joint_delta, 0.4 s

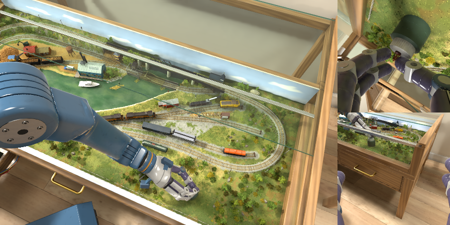R joints 102 39 55 63 -89 -55, 619 -341 168, 32 92 -22, 94 -30 14, 126, tips 0 -75 146, 12 74 147, -12 74 147. L joints 110 4 95 -57 48 -41, 645 109 61, 60 -60 -53, 34 79 -50, 3, tips 0 10 144, 12 -11 147, -12 -9 146. Torso joints 355. Camera 539 4 796, 17 43 -89, 93 -38 -1

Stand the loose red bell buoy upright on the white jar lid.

R501501501499500499500 L541508529482483515525t500518502i500492499m500490500
